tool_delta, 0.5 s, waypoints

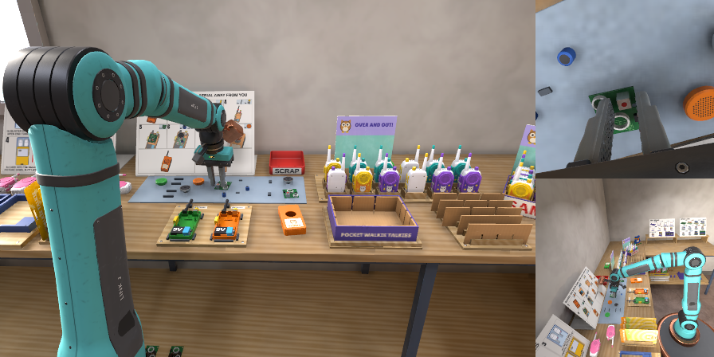R -169 500 1016, 2 99 14, -99 0 17, 22. Base. Camera 523, -1 43 90, 100 2 0

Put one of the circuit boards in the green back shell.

R500500500500500499485 B500500500
